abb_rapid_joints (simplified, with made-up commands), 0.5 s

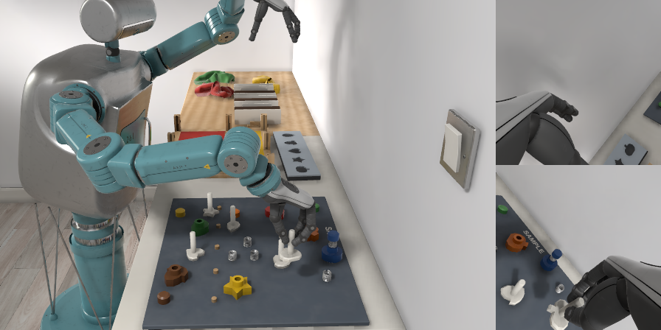R joints 97 56 -62 53 89 -71 -27, 661 -478 128, 0 0 -100, 94 35 0, 2, tips 15 36 123, 22 56 125, 4 52 124. L joints 129 12 -55 72 66 -115 51, 562 81 413, 0 0 -100, -100 0 0, 96, tips 15 12 123, 21 -106 124, 4 -106 125. Torso joints 179. Base. Camera 702 -1308 652, -14 90 -41, 99 15 0
T_ROB_R: MoveAbsJ [96.7,55.7,-62.0,53.5,89.3,-71.0,-26.8], v10, fine, tool0;
T_ROB_R: g_MoveTo 2.4;
T_ROB_R: Set_thumb [15.0,36.2,123.4];
T_ROB_R: Set_index [21.9,55.6,125.1];
T_ROB_R: Set_middle [3.9,51.7,124.4];
T_ROB_L: MoveAbsJ [128.5,11.8,-55.2,72.2,66.0,-115.3,51.0], v10, fine, tool0;
T_ROB_L: g_MoveTo 96.0;
T_ROB_L: Set_thumb [15.2,12.0,123.1];
T_ROB_L: Set_index [21.2,-105.7,124.2];
T_ROB_L: Set_middle [4.1,-106.2,125.3];
Set_torso [178.6];
Set_base [0.0,0.0,0.0];

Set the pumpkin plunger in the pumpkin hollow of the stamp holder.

T_ROB_R: MoveAbsJ [97.7,63.3,-64.8,79.8,74.6,-72.2,13.6], v300, fine, tool0;
T_ROB_R: g_MoveTo 0.0;
T_ROB_R: Set_thumb [17.0,49.2,119.5];
T_ROB_R: Set_index [19.9,44.6,121.1];
T_ROB_R: Set_middle [3.9,48.7,123.4];
